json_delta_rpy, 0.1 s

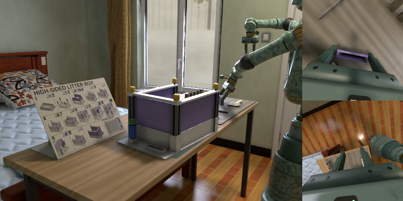R 464 -334 1135, -1 -17 -98, -100 9 0, 45. L 542 19 831, 42 26 -87, 53 -85 0, 96. Base. Camera -122 1835 1265, 55 -80 -23, -82 -57 0

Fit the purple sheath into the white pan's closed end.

{"left": {"position": {"x": -0.6, "y": 0.8, "z": -1.0}, "grip": 0.78}}
